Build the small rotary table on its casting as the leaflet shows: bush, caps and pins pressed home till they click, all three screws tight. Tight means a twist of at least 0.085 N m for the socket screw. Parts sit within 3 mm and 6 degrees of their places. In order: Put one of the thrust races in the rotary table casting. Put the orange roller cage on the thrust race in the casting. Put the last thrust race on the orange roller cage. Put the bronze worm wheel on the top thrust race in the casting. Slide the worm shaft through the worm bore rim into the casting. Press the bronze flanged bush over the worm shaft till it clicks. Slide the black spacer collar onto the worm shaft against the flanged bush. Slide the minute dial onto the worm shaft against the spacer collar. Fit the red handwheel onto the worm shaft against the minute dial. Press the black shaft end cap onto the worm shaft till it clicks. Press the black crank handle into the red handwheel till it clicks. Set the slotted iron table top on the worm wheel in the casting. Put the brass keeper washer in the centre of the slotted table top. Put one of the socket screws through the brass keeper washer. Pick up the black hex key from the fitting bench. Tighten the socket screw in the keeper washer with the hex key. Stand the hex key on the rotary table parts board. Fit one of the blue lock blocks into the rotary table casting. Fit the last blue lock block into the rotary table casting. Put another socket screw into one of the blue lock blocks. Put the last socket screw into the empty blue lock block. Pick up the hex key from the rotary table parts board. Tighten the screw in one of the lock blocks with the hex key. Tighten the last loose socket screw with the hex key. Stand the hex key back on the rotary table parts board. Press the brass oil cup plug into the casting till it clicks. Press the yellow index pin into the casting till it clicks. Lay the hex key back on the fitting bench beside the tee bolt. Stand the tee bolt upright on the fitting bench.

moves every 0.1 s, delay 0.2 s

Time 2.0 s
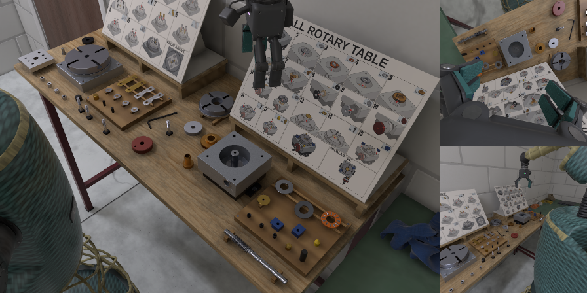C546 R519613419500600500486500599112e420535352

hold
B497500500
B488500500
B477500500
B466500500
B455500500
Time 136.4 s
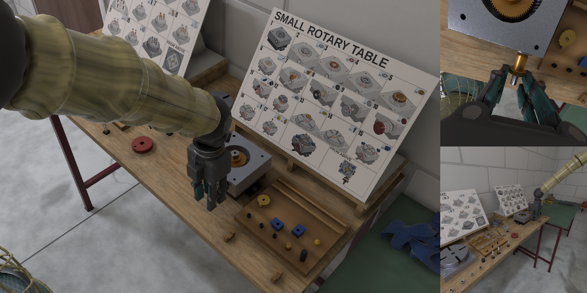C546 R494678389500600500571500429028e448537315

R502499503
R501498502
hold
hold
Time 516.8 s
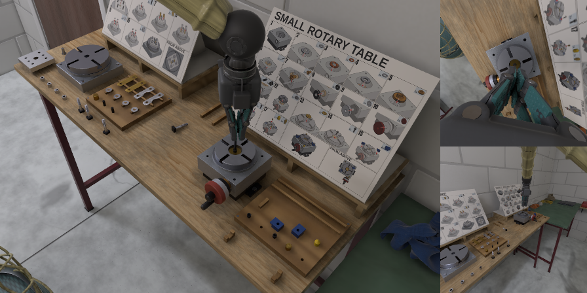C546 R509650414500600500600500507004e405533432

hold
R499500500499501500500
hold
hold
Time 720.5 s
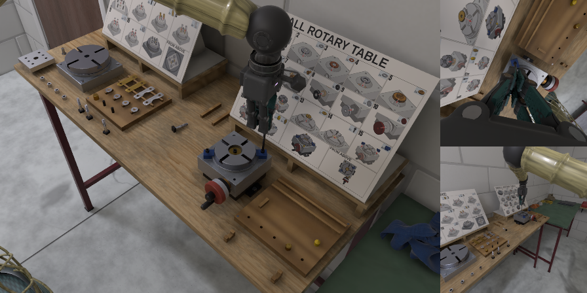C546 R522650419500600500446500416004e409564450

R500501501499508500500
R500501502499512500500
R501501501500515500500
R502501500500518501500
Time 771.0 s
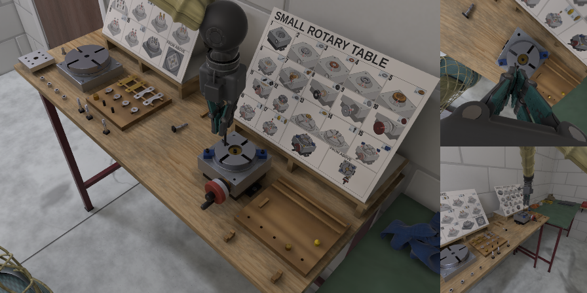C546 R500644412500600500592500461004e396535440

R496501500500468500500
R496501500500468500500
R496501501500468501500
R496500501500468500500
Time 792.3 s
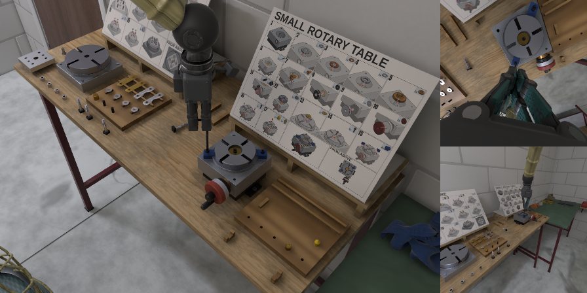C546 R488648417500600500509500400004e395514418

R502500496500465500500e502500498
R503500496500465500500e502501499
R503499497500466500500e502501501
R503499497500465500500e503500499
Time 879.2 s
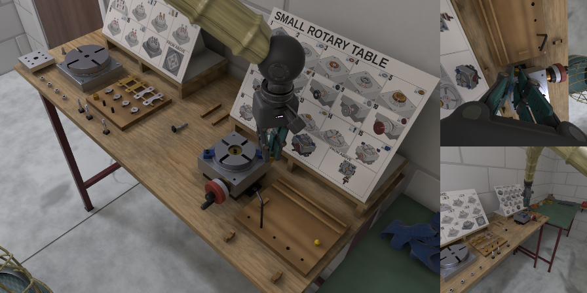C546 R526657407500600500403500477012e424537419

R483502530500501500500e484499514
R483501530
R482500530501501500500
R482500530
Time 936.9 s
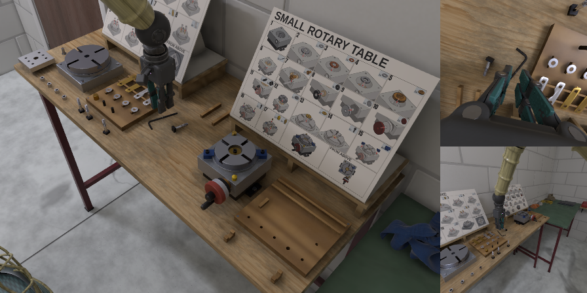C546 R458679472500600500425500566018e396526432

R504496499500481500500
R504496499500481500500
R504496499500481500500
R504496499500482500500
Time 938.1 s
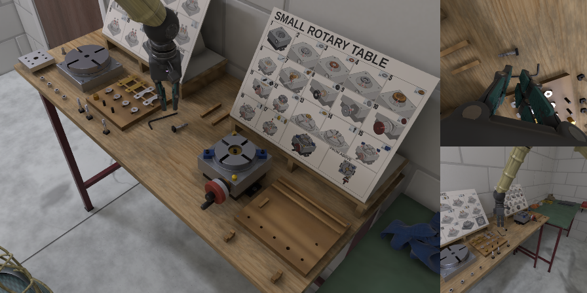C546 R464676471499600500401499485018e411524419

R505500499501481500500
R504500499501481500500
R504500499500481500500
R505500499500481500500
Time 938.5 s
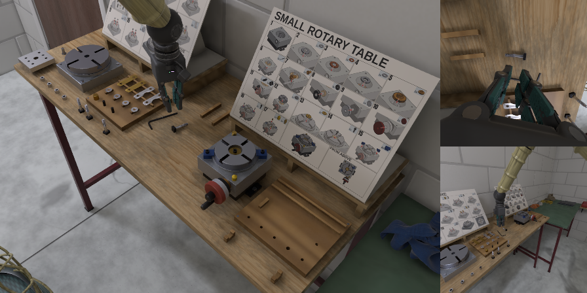C546 R466677470499600500409499458018e417525414

R505500500500482500500e509503492
R504501499500482500500
R504501499500481500500
R504500498500481500500
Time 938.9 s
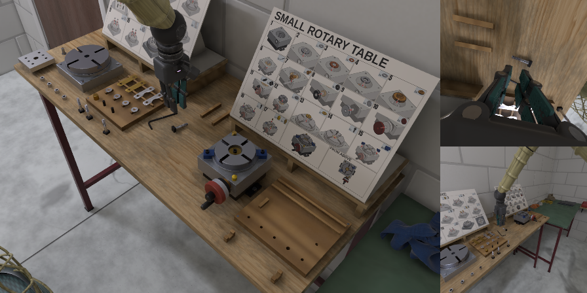C546 R468677470499600500425499434018e422526409

R504500499500482500500
R504501500501481500500
R504502499500481500500
R503504498500481500500
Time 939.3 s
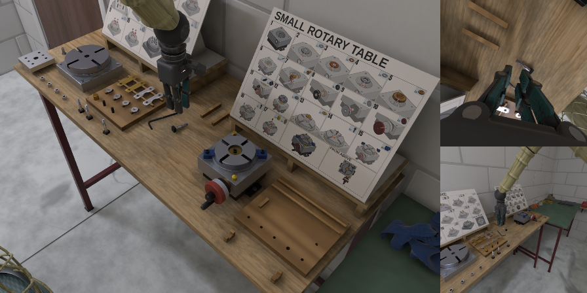C546 R470677469499600500447499415018e427528405

R503505499500482500500
R503505499500482500500
R504504499501481499500
R504504498501481500500
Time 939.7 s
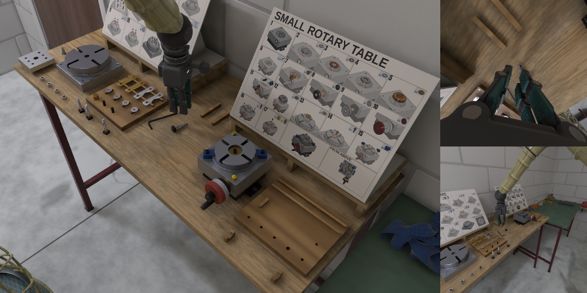C546 R471679469499600500473499404018e432531400

R503504499500482500500
R503505499500481500500
R503505499500481500500
R503505498500481500500
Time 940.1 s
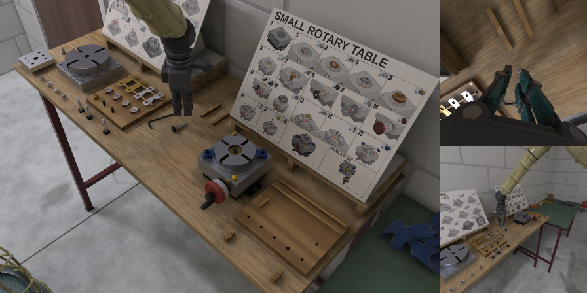C546 R473681468500600500502500400018e438534396

R503504498500481500500
R503504499500481500500
R503505499500482500500
R504505499500483500500
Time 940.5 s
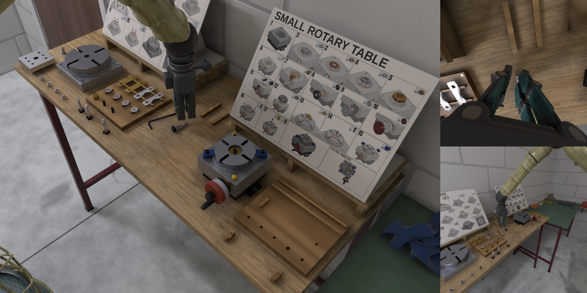C546 R475683468499600500530500405018e443538392

R503504499501484500500
R502503499501487500500
R501502499500492500500
hold
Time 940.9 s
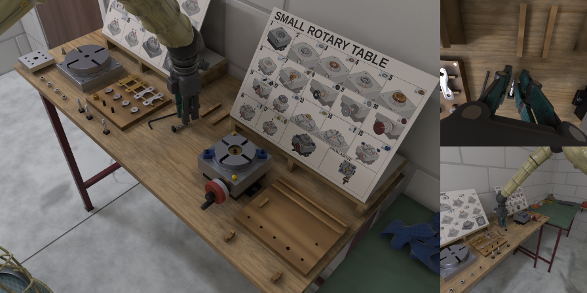C546 R476685467499600500555500416018e447542388

hold
hold
hold
hold
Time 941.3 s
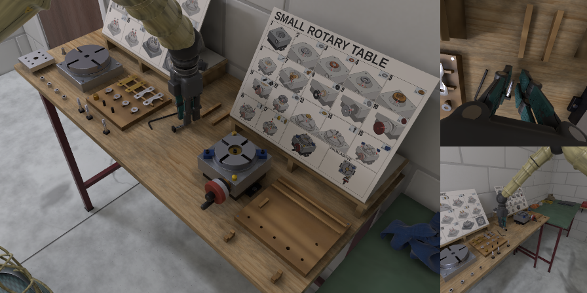C546 R477686467499600500560500420018e448543387

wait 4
R500501500500499500496
R500502500
R500505500
R500507500
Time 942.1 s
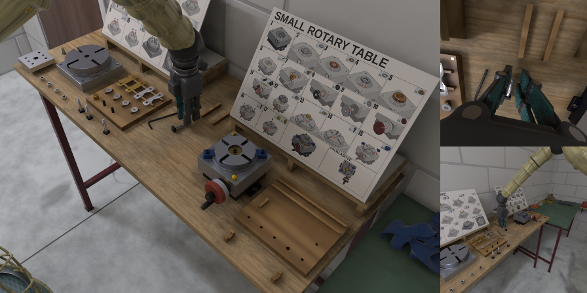C546 R477686467499600500561500421015e448543387

R500508500
R500506500
R500504500
R499503500
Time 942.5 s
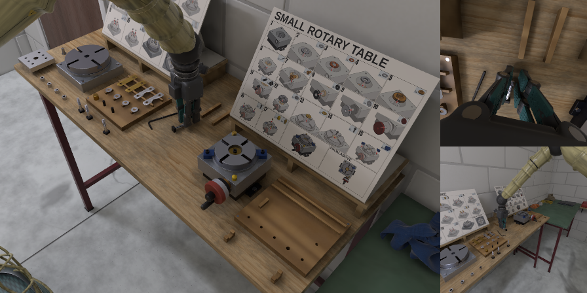C546 R477689467499600500561500421014e449545388

hold
R499501500
hold
hold
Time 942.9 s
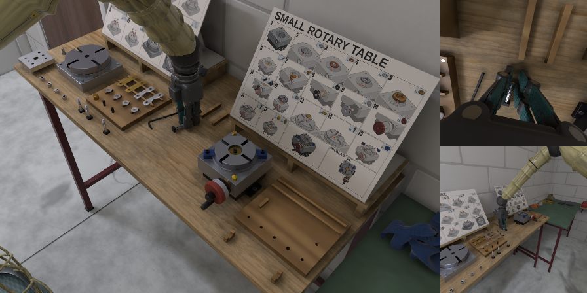C546 R477690467499600500561500421014e449546388

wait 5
R500500500500500500497
hold
hold
R500501500
hold
hold
hold
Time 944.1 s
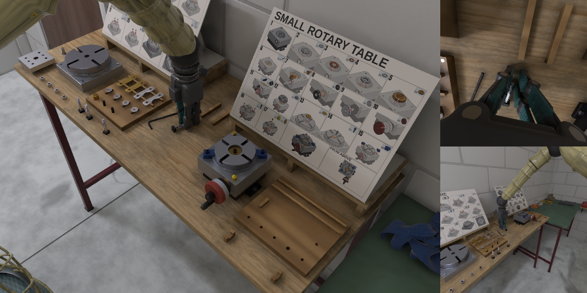C546 R477691467500600500561500421012e449546388

hold
R499501500500500500494
R499501500500500500494
hold
hold
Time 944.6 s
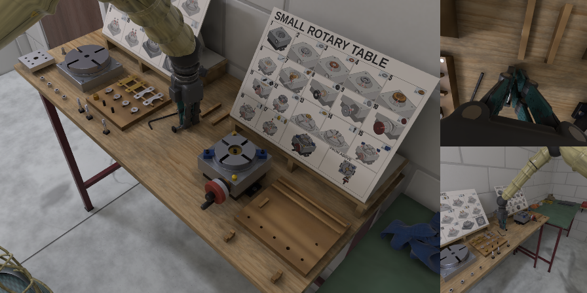C546 R477691467500600500561500421007e449546389

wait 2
R500499500
R500498500
R499497500
R499496500
R500496501
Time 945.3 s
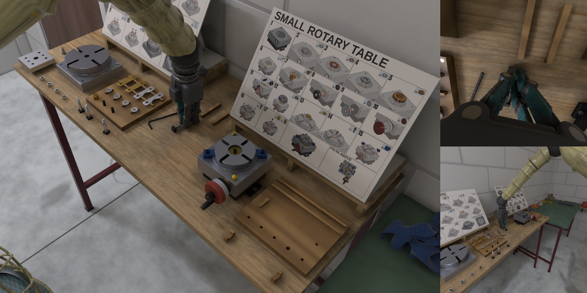C546 R477690467500600500561500421007e449546388

R500497501
hold
hold
hold
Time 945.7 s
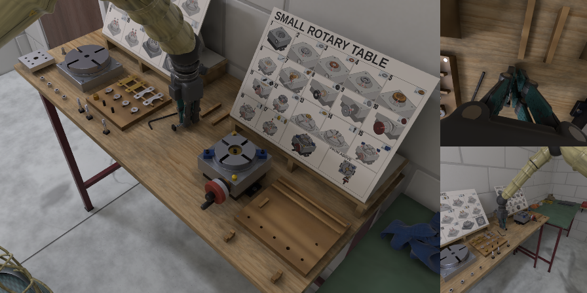C546 R477689467500600500561500421007e449545388

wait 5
R499498500501500499500
R499497500502500497500
R499496500503500496500
R498496499503500495500
R498496499504499494500e487484506
R498495500505499494500
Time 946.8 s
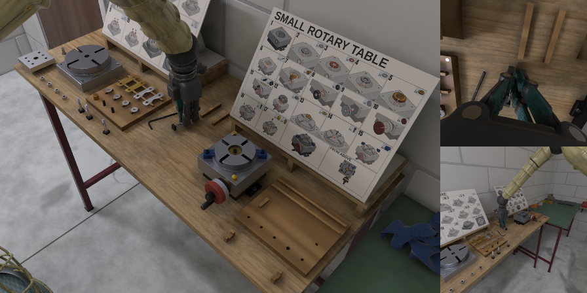C546 R477688467503600503561500421007e447542388

R498494499506499493500
R498494498506499492500
R497494499506499493500
R497495498505499493500
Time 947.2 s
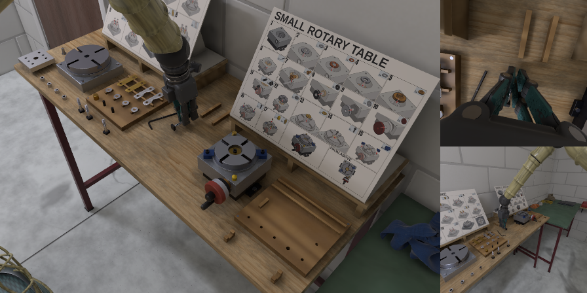C546 R476686466512599510562500422007e441535391

R498495498505499492500
R497495498506499492500
R496495499506500493500
R497495498505500493500
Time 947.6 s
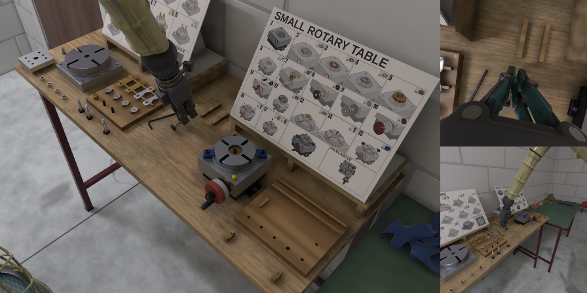C546 R475684466523595519563500423007e429527400

R497496498505499493500
R496496499506499493500
R497496498506499492500
R496496499506499492500
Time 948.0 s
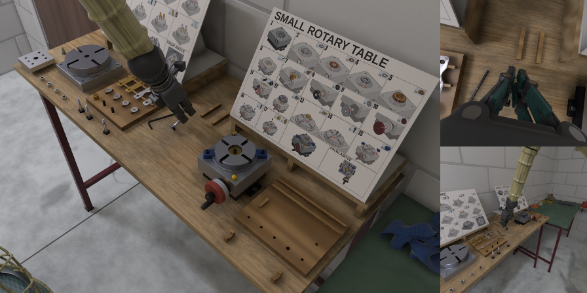C546 R474682465532590528564501423007e408523420

R496496499506499492500e460516536
R497496498505499493500e472513525
R497497497506499493500e480511518
R497497498506500492500e487509513
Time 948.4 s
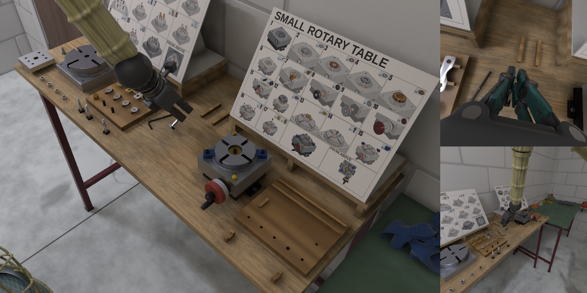C546 R472681464542583537565501424007e388529439

R496497498506500492500e492507509
R496497497506499493500e496506506
R497498497506499493500e501505503
R497498497506499493500e505504501
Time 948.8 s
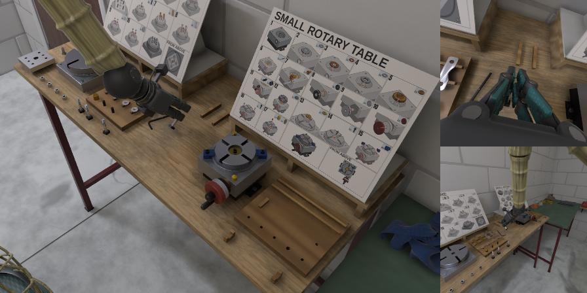C546 R471679463550574544566500425007e381532445

R496498497507499493500e509503499
R495498497506499493500e512502497
R496498497506499493500e513503496
R497499496507499493500
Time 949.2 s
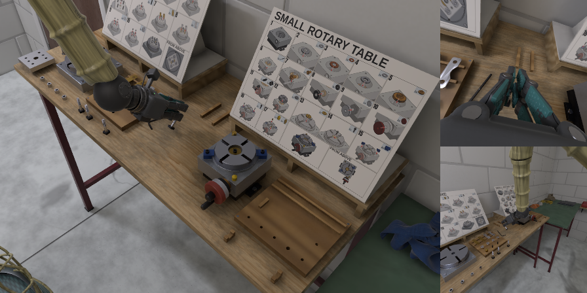C546 R470678462557564552567500426007e383534445

R497500496507499493500e506512507
R496499497506499493500
R495499496506499493500
R495500496507499493500
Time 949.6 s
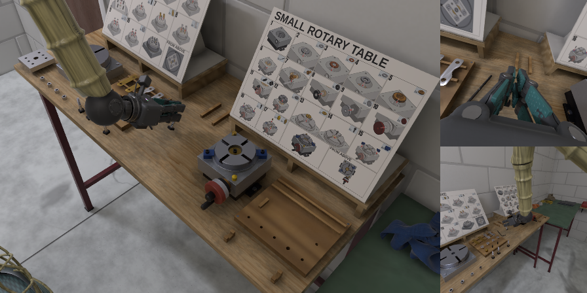C546 R468678460562553558568500427007e387537446

R496500497507499493500
R496501497507499493500
R496500497507499493500
R496500497507499493500e510517506
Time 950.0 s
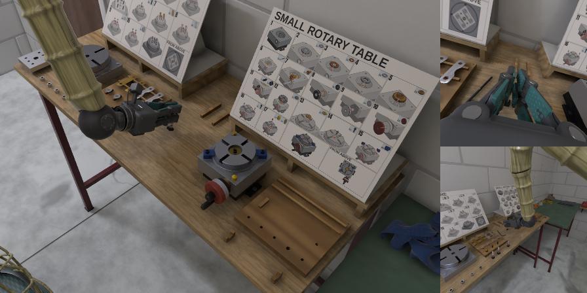C546 R466677459566540563569500428007e388544450

R496500497507499493500
R496502497507499494500
R496501497507499493500
R496501497507499493500
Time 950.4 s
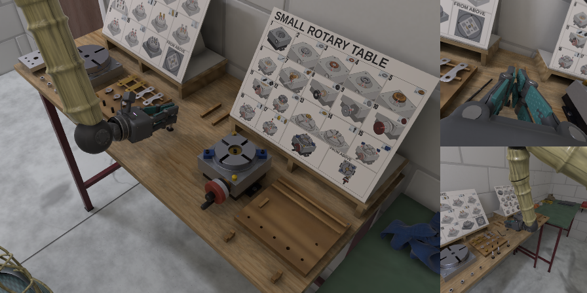C546 R465677457569527568570500429007e392551453

R496501497507499493500
R496502497506499494500
R497502497506499495500e512517502
R497501498505500495500
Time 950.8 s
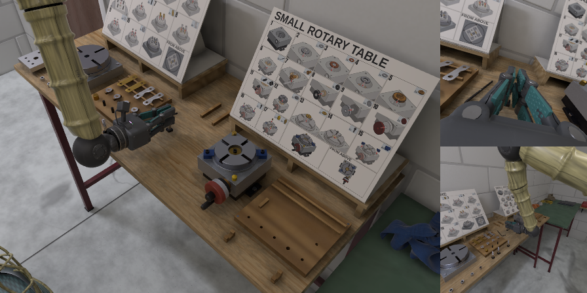C546 R463678456569513571571500430007e395560456

R498501497504500496500
R498501499503499497500
R499501499
hold
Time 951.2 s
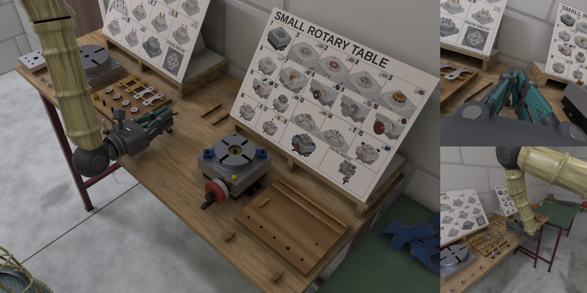C546 R462678455570503572572500430007e399566457

hold
hold
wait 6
R499500500501500499500
R499501500
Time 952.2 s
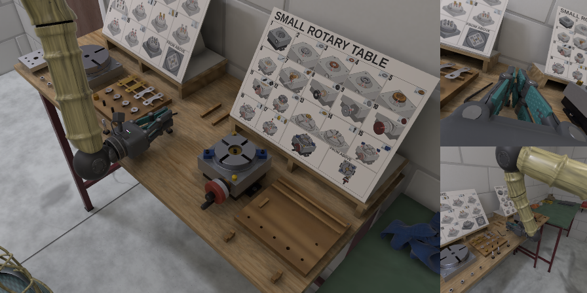C546 R462679455569501572572500431007e400568457

R499503500501500499500
R499503500501500499500
R499503499501500499500
R499502500501500499500
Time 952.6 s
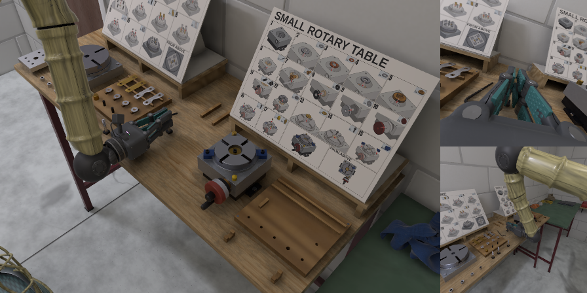C546 R461680455569499572572500431007e400570457

hold
R500500500
R500501500
hold
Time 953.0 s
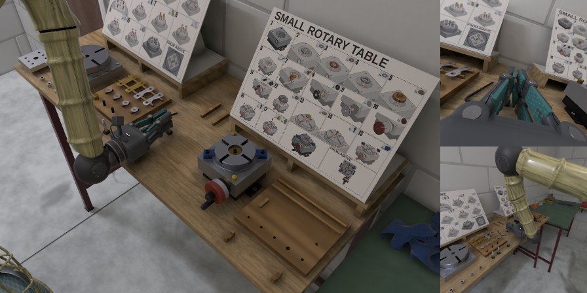C546 R461680455569498572572500431007e401571457

hold
hold
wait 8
R499500499500500500504
hold
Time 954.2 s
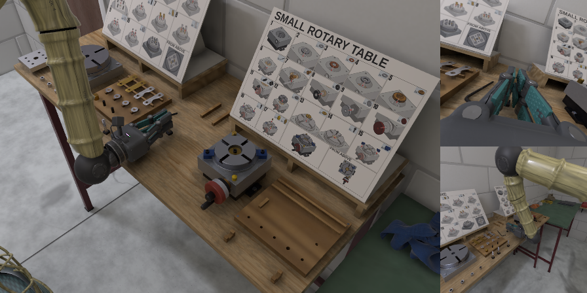C546 R461681455569498572572500431007e401572458

R500500500
hold
R500500500500500500513
hold
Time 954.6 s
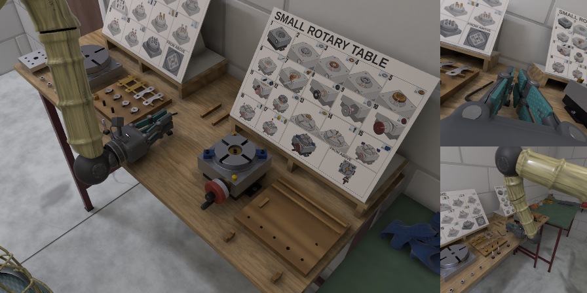C546 R461681454569498572572500431011e401572458

hold
hold
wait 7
R498499499
R497498498
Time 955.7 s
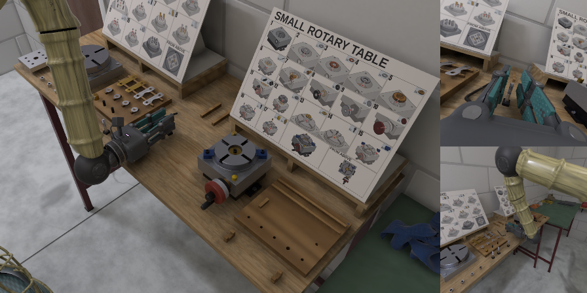C546 R461681454569498572572500431024e401572458

R495496495e501497498
R493495493
R493492492499500501500
R493487492497501502500
